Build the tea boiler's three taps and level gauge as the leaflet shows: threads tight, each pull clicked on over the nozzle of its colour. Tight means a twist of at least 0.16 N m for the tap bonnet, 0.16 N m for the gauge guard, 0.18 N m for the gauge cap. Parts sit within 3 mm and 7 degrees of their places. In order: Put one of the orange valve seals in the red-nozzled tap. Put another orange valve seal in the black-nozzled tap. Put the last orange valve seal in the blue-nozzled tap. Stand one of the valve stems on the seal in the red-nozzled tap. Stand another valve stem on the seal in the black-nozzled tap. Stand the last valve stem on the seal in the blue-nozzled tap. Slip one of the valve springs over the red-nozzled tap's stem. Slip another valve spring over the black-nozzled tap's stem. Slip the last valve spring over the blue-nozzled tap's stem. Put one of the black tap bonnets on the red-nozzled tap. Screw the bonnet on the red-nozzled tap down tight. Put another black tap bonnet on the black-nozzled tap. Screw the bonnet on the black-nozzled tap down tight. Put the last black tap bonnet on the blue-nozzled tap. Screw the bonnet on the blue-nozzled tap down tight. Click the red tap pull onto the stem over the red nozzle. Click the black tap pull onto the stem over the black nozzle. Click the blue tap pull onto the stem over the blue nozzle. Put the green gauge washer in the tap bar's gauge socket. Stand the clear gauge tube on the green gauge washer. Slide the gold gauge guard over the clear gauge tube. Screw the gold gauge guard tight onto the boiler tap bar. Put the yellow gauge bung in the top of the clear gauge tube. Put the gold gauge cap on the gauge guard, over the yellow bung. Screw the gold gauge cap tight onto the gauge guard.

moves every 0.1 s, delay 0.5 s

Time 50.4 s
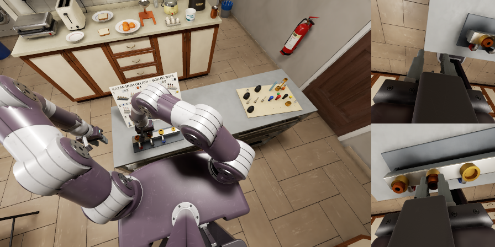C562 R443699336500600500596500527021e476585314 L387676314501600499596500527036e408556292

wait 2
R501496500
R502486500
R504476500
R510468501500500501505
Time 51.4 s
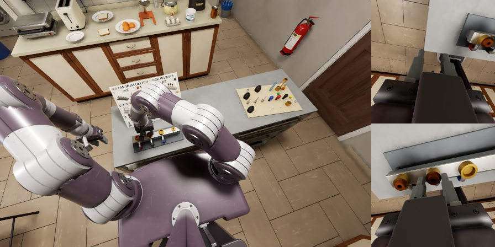C562 R443695336500600500597500526034e477583314 L387676314501600499596499527036e408556292

R539479512 L503499500
R541485514 L510499503
R543491517 L517498506500500500503
R544495518 L524498510
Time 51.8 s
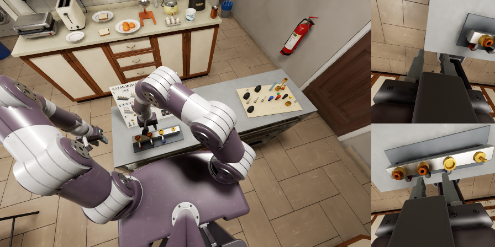C562 R452682339499600500597501526036e484570314 L387676314501600499596499527036e408556292

R545497518 L529498513500500501494
R545498518 L532498513
R545498518 L532498512
R544498517 L531499512501500499504
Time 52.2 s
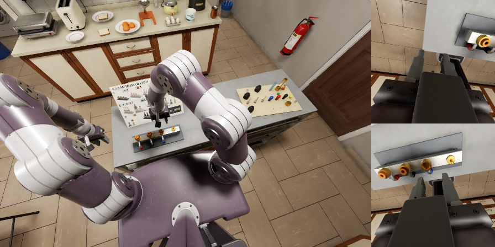C562 R469674345499600500597501526036e496560316 L390676315501600499596499527038e409556292

R544497517 L531499512501500499490
R544497517 L531499512
R544498517 L531499512
R544498517 L531498512
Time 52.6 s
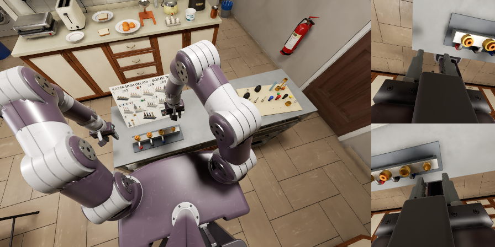C562 R487673353499600500597501526036e507557320 L402676320499600499596501527039e416555296

R544498517 L531498512
R544498518 L531498513501500500500
R541498516 L529499512501500500504
R532497512 L522499509
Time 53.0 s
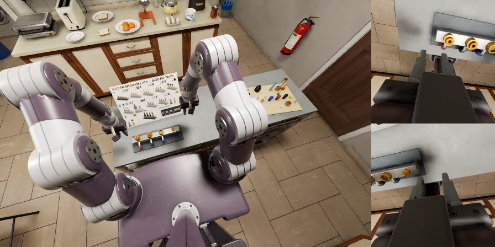C562 R506672360499600500597501526036e518556325 L415676326500600500596501527029e425554300

R521498508 L514499506500500499497
R510499503
hold
hold
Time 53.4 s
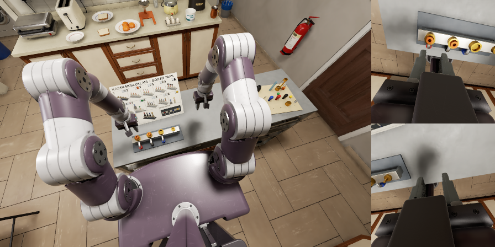C562 R524671368499600500597502526036e529556328 L428675332499600500596501527029e433554303

hold
hold
hold
hold
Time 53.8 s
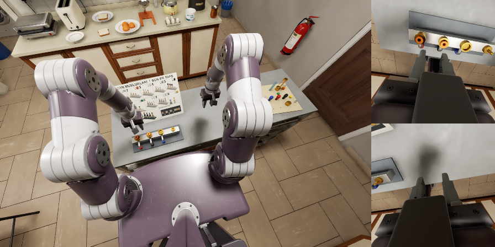C562 R532671371499600500597501526036e534557330 L433675334499600500596501527031e438555304

hold
R499499499
R498499499 L499500498
hold
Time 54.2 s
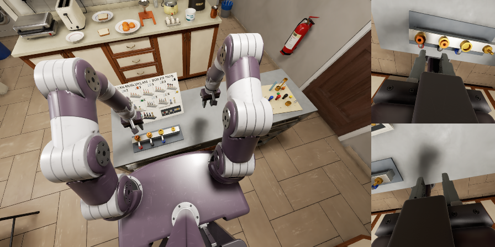C562 R532671371499600500597501526036e534557330 L433675334500600500596500527031e438555304

hold
L500499499
B500498500
B500493500
R501499499 B500487500
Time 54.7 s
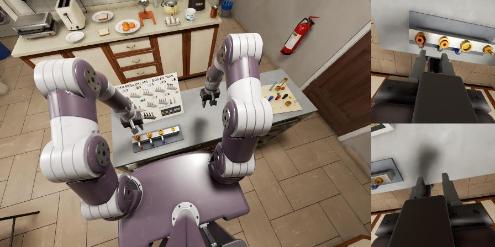C562 R531671371499600500597501526036e534557330 L433676334500600500596500527031e437555304

B500481500
B501475500
B501469500
B500463500
B500458500
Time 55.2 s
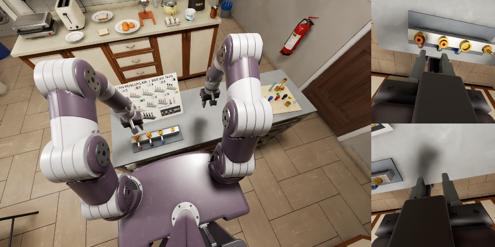C562 R532671371500600500597500526036e534557330 L433676334500600500596500527031e438555305

B501453500
B501449500
B501445500
B501441499
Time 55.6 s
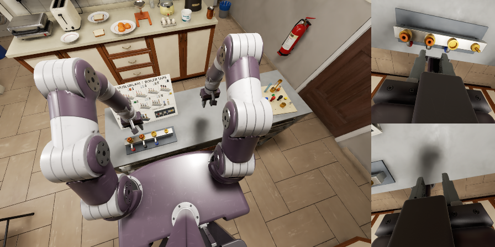C562 R532671371500600500597500526036e533557329 L433676334500600500596500527031e436555304

B500437499
B500434500
B501432500
B501430500
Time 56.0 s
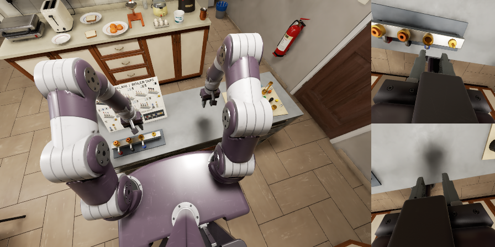C562 R532671371500600500597500526036e531557329 L433676334500600500596500527031e435555304

B501429500
B501428500
B501428500
B501429500
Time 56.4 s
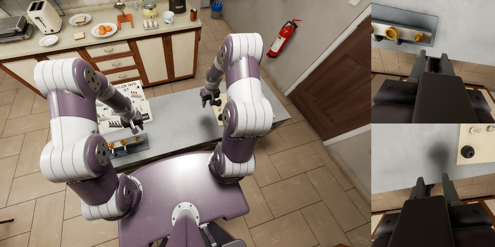C562 R532671371500600500597500526036e531557329 L433676334500600500596500527031e434555303

B501429499
B501430499
B501432500
B501435500
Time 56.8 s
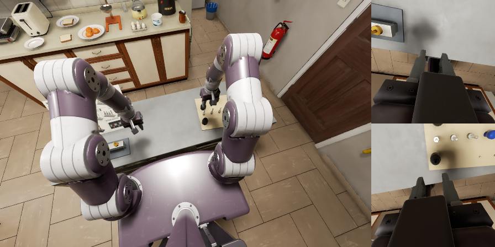C562 R532671371499600500597501526036e530557329 L433676334500600500596500527031e434555303

B501438500
B501441500
B501445500
B500449500
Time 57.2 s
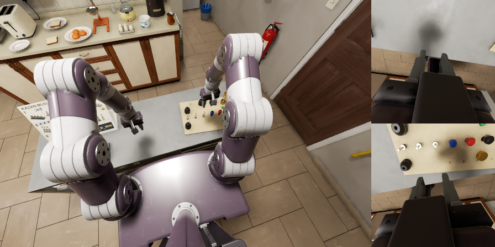C562 R531671371499600500597501526036e530557329 L433675334500600500596500527031e434555303

B500454500
B501459500
B501464500
B500470500
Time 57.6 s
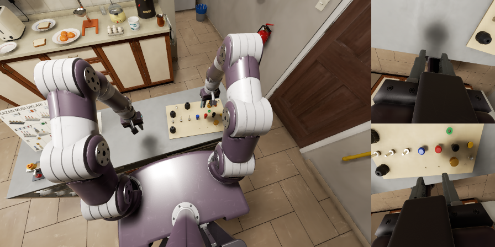C562 R531671371499600500597501526036e530557329 L433675334499600500596501527031e434555303

B500475500
B500481500
B500488500
B500494500
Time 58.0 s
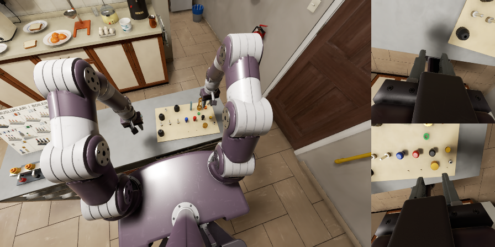C562 R531671371499600500597501526036e531557329 L432675334499600500596501527031e435555304

hold
hold
hold
hold
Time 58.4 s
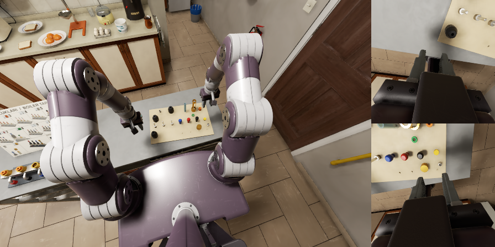C562 R531671371499600500597501526036e532557329 L432675334499600500596501527031e436555304

hold
R500500501500504500500 L501501501
R499501503500508500500 L502503503
R499503505500512500500 L503505505
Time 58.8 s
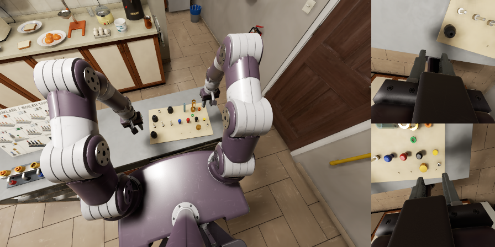C562 R532671371500600500597500526036e534557330 L433676334500600500596500527031e438555304

R499504506500515500500 L503506507500500500503
R499503506500515500500 L503507507
R499503506500515500500 L503507507501500500496
R499503507500516500500 L503507507
